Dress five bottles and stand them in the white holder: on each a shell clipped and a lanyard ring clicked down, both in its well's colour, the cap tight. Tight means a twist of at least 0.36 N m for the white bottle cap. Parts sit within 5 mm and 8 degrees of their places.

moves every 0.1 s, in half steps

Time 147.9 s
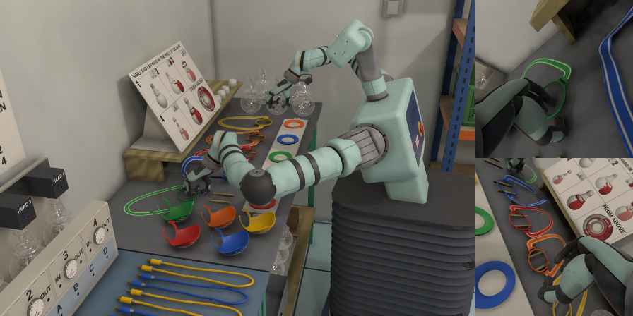C528 R536672667499600500401499484015t514520590i514559591m506536562e618634716 L463703568500600500598500520009t515476590i515446591m506463563e512657501

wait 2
Lt500497500i500502500
Lt500495500i500504500
hold
Li500504501
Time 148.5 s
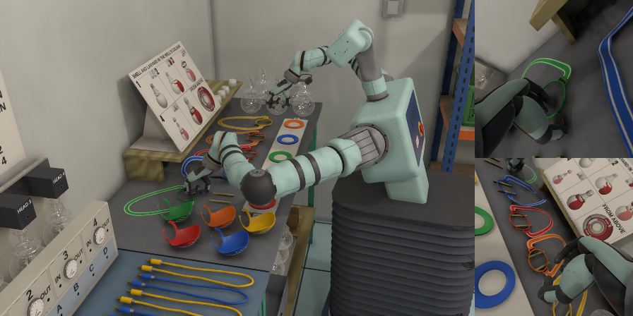C528 R536672667499600500401499484015t514520590i514559591m506536562e618634716 L463703567500600500598500520004t515473590i515449591m506463563e512657501

Li500504501
Lt500499500i500504501
Lt500498500i501504500
Lt500497500i501504500
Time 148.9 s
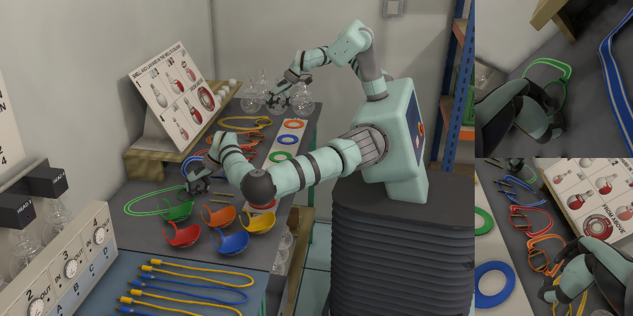C528 R536672667499600500401499484015t514520590i514559591m506536562e618634716 L463703567500600500598500520000t515471590i516453591m506463563e512657501

Lt500496500i501504500
Lt500496500i500504500
Lt500496500
Lt500500499i500501500
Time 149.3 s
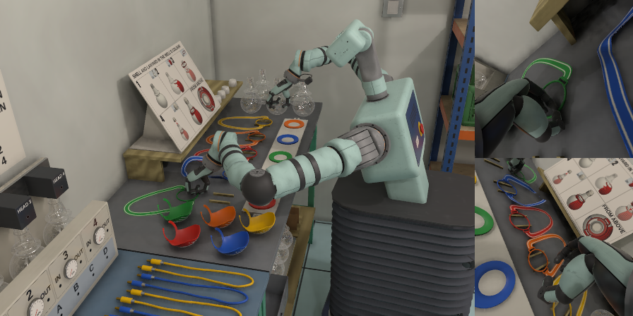C528 R536672667499600500401499484015t514520590i514559591m506536562e618634716 L463703567500600500598500520000t515468590i516456591m506463562e512657501

Lt501498498i501502498m500500498
Li501503498m500500497
Lt500496498
L502498500i500503499m500500497
Lm500500497
hold
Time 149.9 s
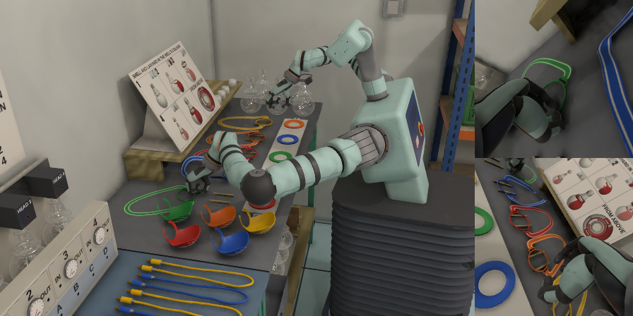C528 R536672667499600500401499484015t514520590i514559591m506536562e618634716 L463703568500600500598500520000t514468590i516456591m506463558e512657501

Lt501496498i501504498m500500498
hold
Lt501495498i501505498m500500498
hold
L502498500i500505497m500500498
L502492500
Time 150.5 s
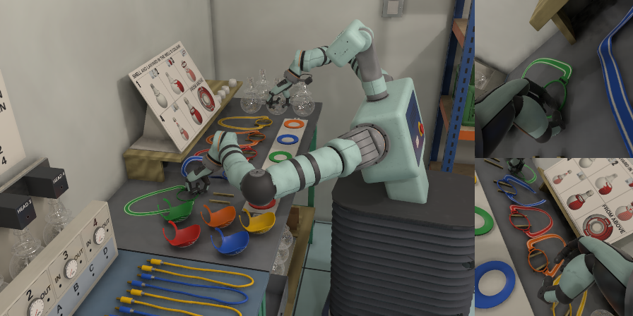C528 R536672667499600500401499484015t514520590i514559591m506536562e618634716 L463703568500600500598500520000t515468590i516457591m506463555e512657501

L502486500m500500498
L504482498500502500500
L508482497500506500500
L514482493500516500500
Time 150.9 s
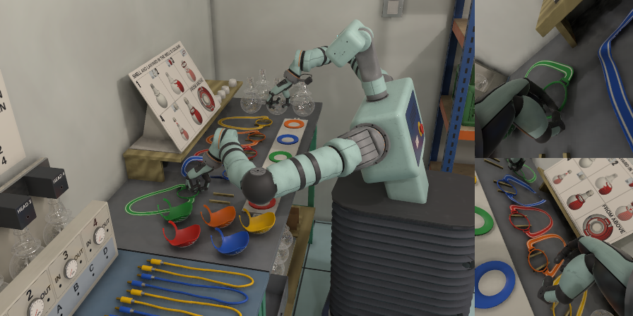C528 R536672667499600500401499484015t514520590i514559591m506536562e618634716 L464700567500600500598500518000t514468590i516457591m506463553e512655500

L521484489500524500500
L523486487500526500500
L525488488500526500500
L529492486500526500500
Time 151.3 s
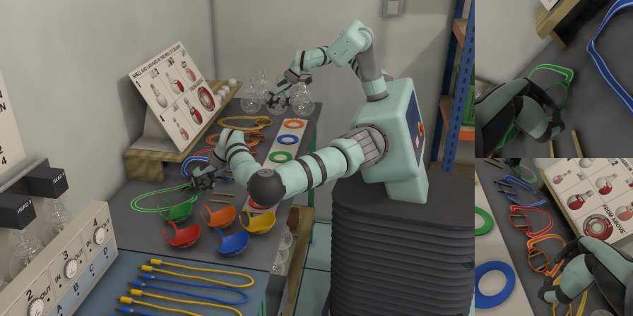C528 R536672667499600500401499484015t514520590i514559591m506536562e618634716 L469698565500600500600500496000t515468590i516457591m506463553e516652493

L533496482500526500500
L535498480500524498500
L535496480500524498500
L537496480500526500500
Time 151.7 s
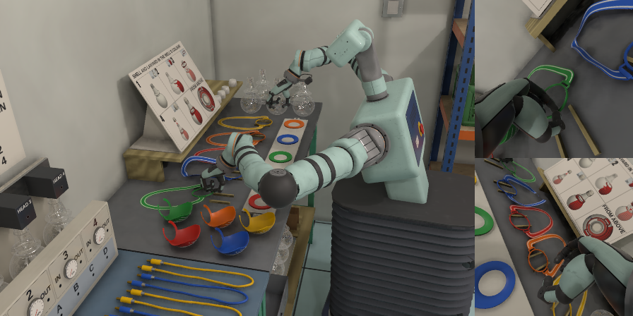C528 R536672667499600500401499484015t514520590i514559591m506536562e618634716 L477698560500600500597500477000t515468590i516457591m506463553e523648484

L537498480500526500500
L535498480500526498500
L533496482500524498500
L521496489500514500500
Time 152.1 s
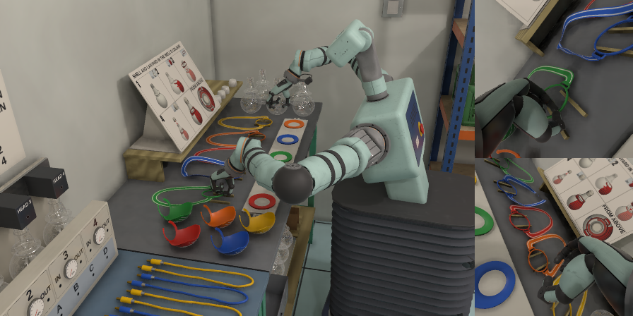C528 R536672666499600500401499484015t514520590i514559591m506536562e618634716 L484698556500600500591500459000t515468590i516457591m506463553e530641478

hold
hold
hold
hold
